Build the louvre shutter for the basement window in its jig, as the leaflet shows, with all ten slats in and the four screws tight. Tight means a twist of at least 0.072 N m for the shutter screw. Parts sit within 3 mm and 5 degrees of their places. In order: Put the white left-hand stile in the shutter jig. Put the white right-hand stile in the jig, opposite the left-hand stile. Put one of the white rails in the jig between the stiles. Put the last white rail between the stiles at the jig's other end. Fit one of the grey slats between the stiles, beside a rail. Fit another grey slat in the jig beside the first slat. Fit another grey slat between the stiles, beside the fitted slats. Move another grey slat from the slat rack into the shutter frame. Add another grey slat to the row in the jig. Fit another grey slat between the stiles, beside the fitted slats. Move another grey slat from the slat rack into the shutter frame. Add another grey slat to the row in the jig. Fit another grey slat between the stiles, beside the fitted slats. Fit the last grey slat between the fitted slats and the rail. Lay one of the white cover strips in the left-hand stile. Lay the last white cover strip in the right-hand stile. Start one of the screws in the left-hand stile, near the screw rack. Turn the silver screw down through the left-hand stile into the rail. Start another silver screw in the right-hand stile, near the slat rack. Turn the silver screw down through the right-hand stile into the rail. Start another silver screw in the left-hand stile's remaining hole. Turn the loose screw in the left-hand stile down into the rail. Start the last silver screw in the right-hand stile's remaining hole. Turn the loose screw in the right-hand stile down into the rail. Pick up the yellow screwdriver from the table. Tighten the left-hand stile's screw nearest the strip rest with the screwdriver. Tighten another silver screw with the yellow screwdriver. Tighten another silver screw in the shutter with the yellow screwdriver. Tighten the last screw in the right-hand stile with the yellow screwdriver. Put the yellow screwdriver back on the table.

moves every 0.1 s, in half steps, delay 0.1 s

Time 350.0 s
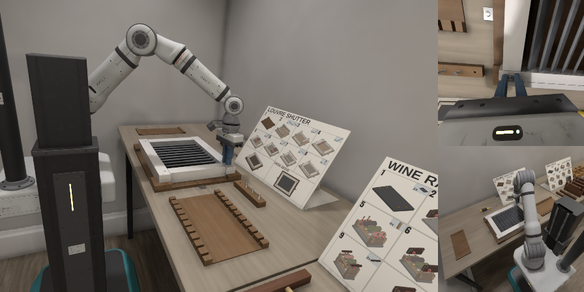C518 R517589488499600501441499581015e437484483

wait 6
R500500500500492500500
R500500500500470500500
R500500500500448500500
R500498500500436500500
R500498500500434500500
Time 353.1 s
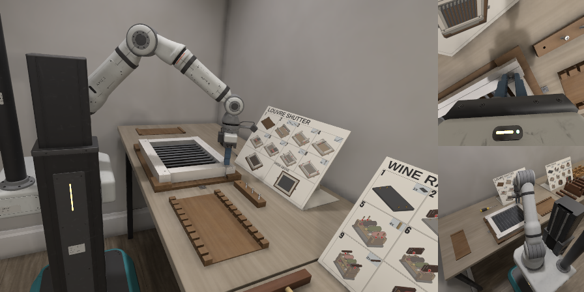C518 R517589486499600501508501400015e437484483

R500498500502436498500
R500498500500436500500
R500500498500444500500
R498500500500466500500
R498500500
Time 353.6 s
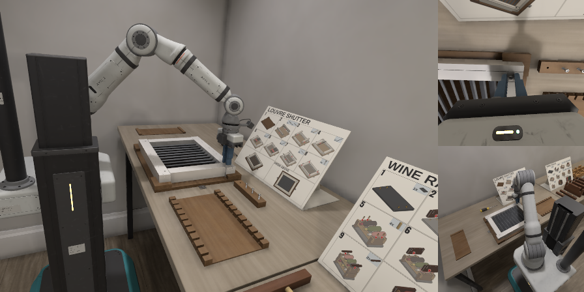C518 R517589486500600501558501418015e437484483

hold
hold
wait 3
R500500500500500500495
hold
R500500500500500500495
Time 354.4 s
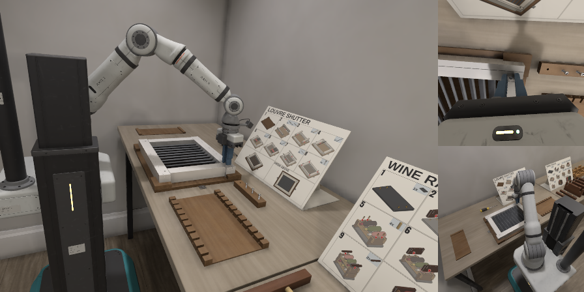C518 R517589486500600501559501419015e437484483

R500498500500500500497
hold
hold
R500500500
hold
R500500500500500500497
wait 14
R500500500500510500500
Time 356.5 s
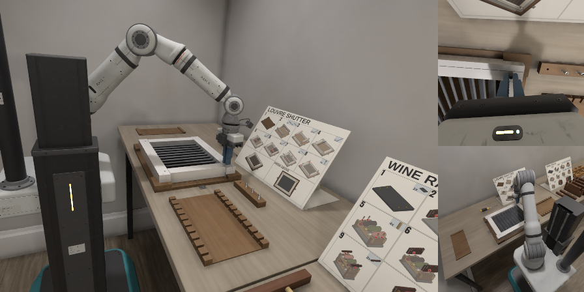C518 R517589486499600501559501419008e437484483

R500500500500540500500
R500500500500568500500
R500500500500580500500
R500500500498584500500
R500500500498584500500
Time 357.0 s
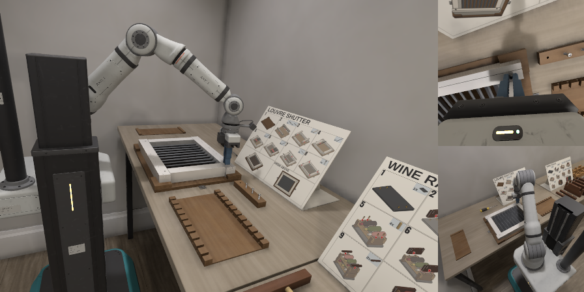C518 R517589486500600501523501403008e437484482

R500500500500584500500
R500500500500582500500
R500500500500582502500
R500500500500584502500
R500500500500584500500
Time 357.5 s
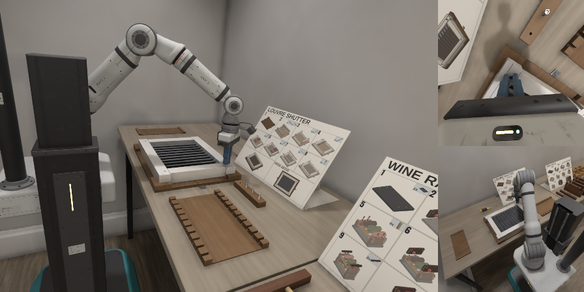C518 R516589486500600500457500410008e437484483

R500500500498584500500
R500500500498582500500
R500500500500582500500
R500500500500584500500
R500500500500584500500
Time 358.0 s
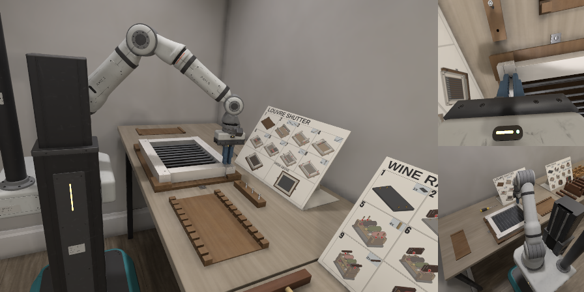C518 R516589487499600500405500470008e437484483

R500500500500584500500
R500500500500584500500
R500500500498582502500
R500500500498582502500
R500500500500584500500
